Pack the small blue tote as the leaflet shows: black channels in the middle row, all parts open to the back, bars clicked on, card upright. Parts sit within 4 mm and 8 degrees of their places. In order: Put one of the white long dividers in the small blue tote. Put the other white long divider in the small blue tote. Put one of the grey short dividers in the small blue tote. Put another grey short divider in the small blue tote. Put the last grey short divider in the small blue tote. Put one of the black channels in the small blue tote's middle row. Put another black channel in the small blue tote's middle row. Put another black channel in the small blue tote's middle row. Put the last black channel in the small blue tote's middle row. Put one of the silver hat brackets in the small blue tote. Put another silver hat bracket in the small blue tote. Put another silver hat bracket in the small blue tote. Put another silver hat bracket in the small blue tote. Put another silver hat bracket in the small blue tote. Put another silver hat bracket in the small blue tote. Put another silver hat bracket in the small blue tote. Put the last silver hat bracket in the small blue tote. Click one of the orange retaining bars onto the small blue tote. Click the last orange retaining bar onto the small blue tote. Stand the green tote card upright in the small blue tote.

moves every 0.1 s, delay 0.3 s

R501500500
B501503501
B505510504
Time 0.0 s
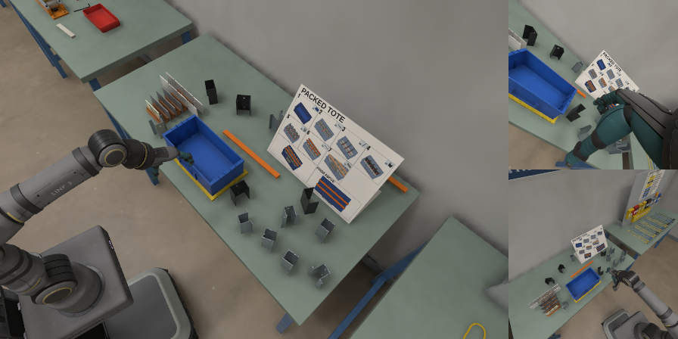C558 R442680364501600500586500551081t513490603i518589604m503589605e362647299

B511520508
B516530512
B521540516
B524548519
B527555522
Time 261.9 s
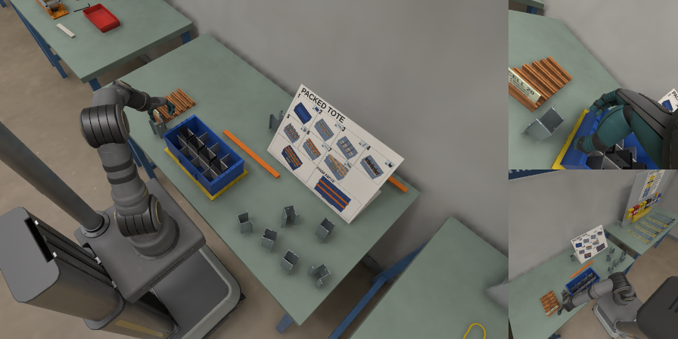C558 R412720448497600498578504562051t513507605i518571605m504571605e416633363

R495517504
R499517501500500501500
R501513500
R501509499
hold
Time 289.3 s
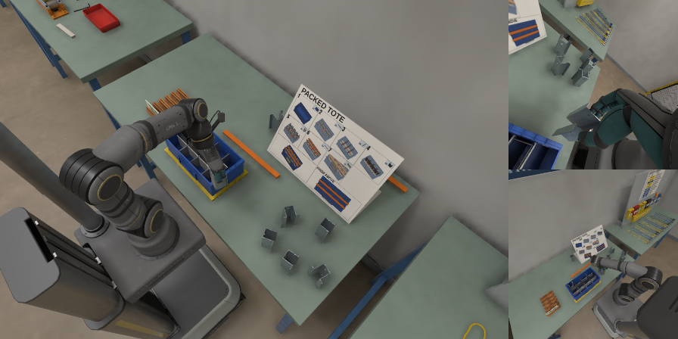C558 R469702378493599514546515412029t511518604i518559605m503560605e421627327

R473500534500495500500
R472501534500495501500
R471501534500495501500
R470500534500495501500
R470499534500495500500
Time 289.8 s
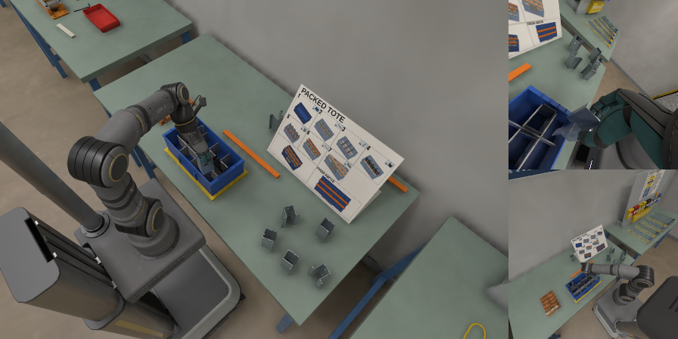C558 R458703391493599512552514416029t512518604i518559605m503560605e422627335

R471498534500495500500
R472498534500495500500
R473499534500494500500
R474499533500494500500
R475498532500495500500
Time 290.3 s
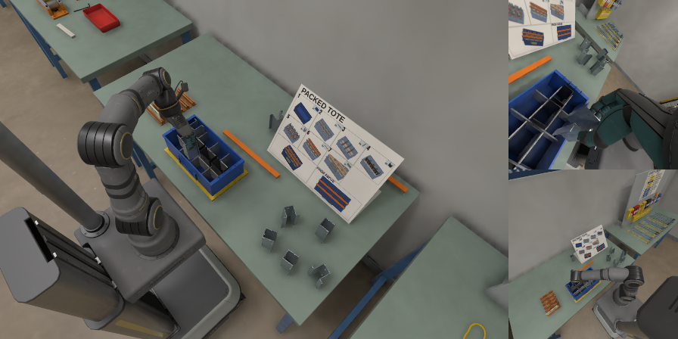C558 R444703406492599511558514420029t512518604i518560605m503560605e423628347

R476498531501495500500
R479501527
R483505522500497500500e492509521
R487507517
R490508514
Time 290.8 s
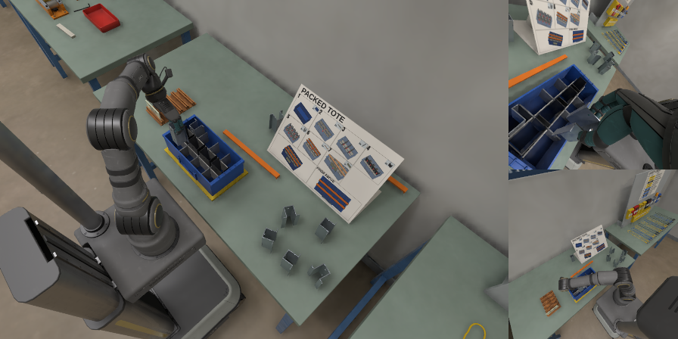C558 R431702423491599510565513425029t512518604i518559605m503560605e422631359

R493507510
R496505506
hold
R500500500501500501500
hold
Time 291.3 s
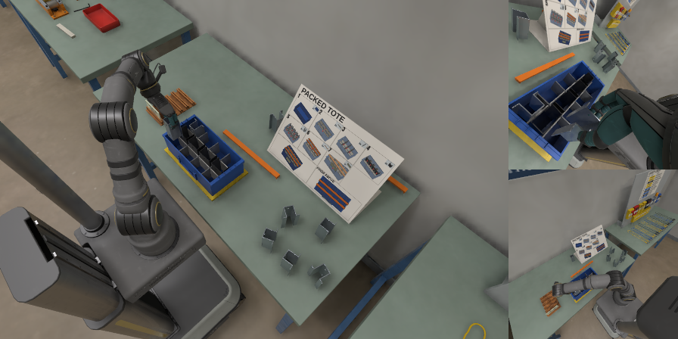C558 R426706430491599509566513426029t512518604i518559605m503560605e419635367

hold
hold
R501501499500500499500
R500502499
R499505498501500499500
R499507497502500499500
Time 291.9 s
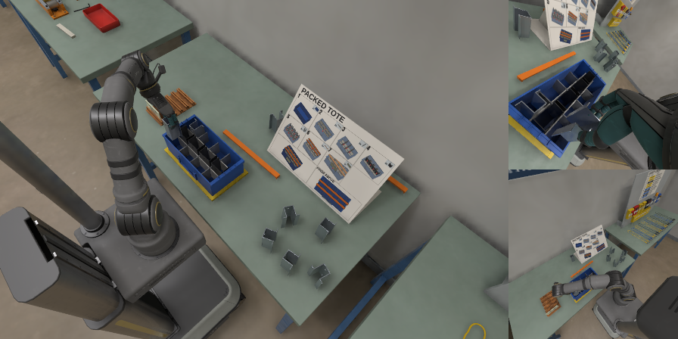C558 R425706430491599510566514426029t512518604i518559605m503560605e419635368

R500509497
R500509498501500499500
R501510500
R501511500
R501512500
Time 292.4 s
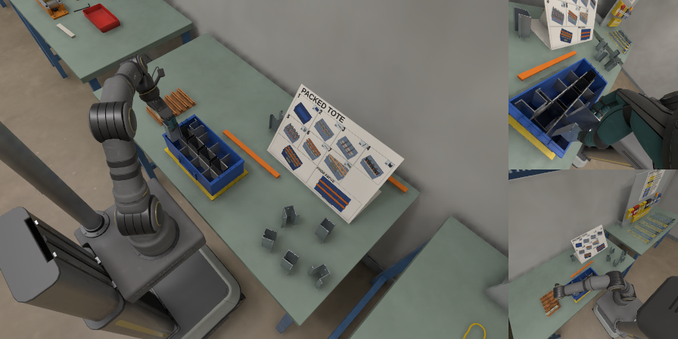C558 R425710430492599512566514426029t512518604i518559605m503560605e419635368

R501512499
R501510499
R502509499
R502506499
R501504499
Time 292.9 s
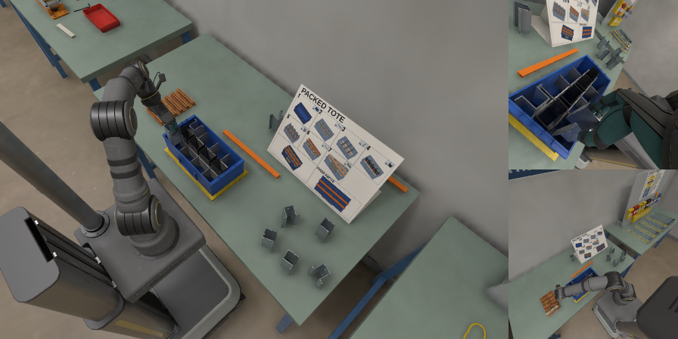C558 R424715430493599511566513426029t512518604i518559605m503560605e418636369

hold
hold
hold
hold
R502500499
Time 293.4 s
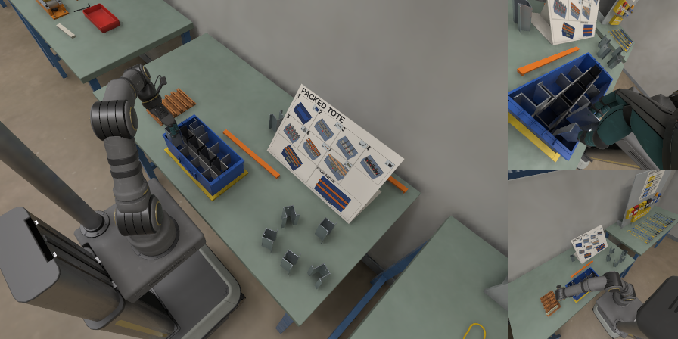C558 R424718430493599511566513426029t512518604i518559605m503560605e418636370

R503502498
R503504498
R502505498
R501505499
R501505499
R501505500
R501505500
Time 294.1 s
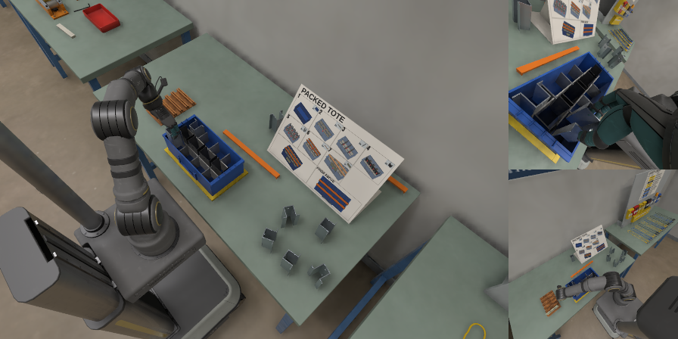C558 R425719429493599511566513426029t512518604i518559605m503560605e418637370

R501505499
R501505499
R501506499
R501506499
R501506499
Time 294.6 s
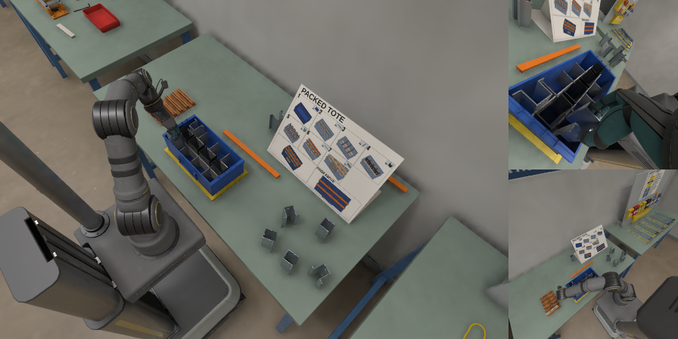C558 R425722429493599512566513426029t512518604i518559605m503560605e418637371

R501505499
R501505499
R501505499
R501505499
R501505499
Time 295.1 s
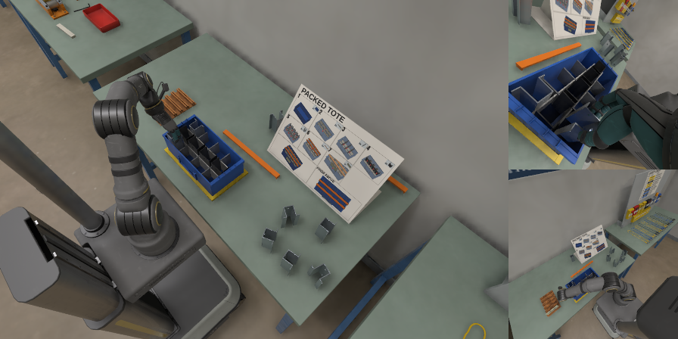C558 R425725429493599511566513426029t512518604i518559605m503560605e418638372

R501505499
R501505499
R501505500
R501505500
R501505500
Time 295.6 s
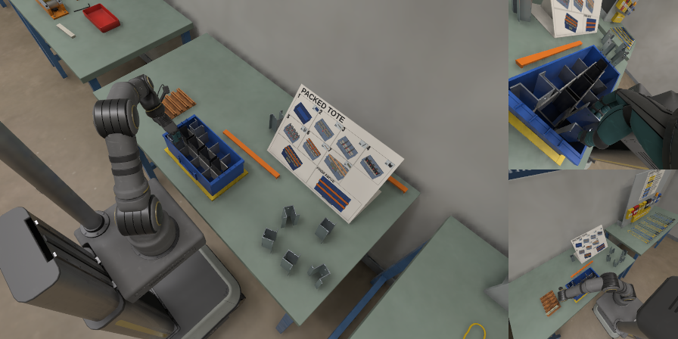C558 R425728429493599511566513426029t512518604i518559605m503560605e418639373

R501505499
R501505499
R501505499
R501506499
R501506499
